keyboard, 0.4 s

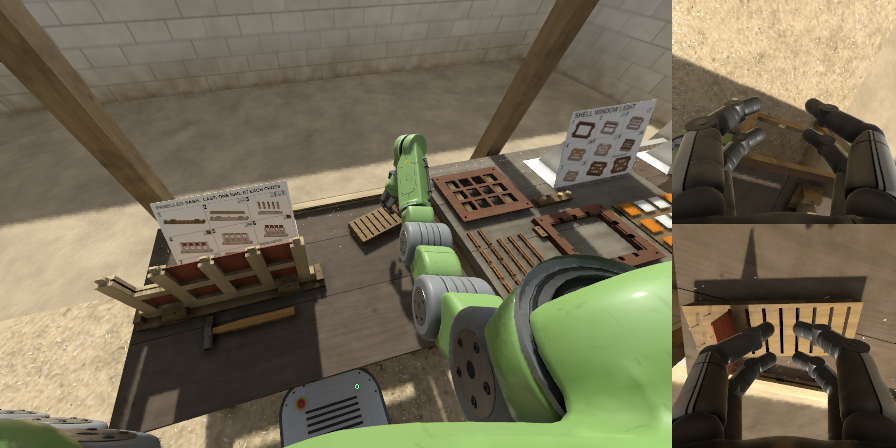R 214 667 589, 0 100 0, -86 0 -51, 18, tips 18 -17 147, 18 17 146, -18 17 146, -18 -17 147. L -822 642 -29, -15 99 1, -56 -9 83, 42, tips 18 29 146, 18 -30 147, -18 -29 147, -18 29 147. Base. Head -14 53. Camera 1548, 0 80 60, 100 0 0

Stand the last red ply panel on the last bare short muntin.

R> d1 w1 L> d1 r1 B 51 -74 0.0
